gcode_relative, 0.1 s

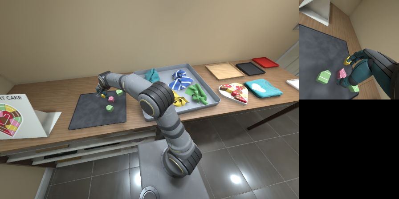R 492 370 167, 0 0 -100, 71 71 0, 54, tips 13 6 105, 18 73 106, 4 73 105. Base. Head -10 52. Camera 14 146 678, 61 -11 -79, -17 -98 0

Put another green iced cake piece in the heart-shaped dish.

G91 G1 X-0.2 Y0.4 Z-4.3 A0.0 B0.0 C0.0 S54.9
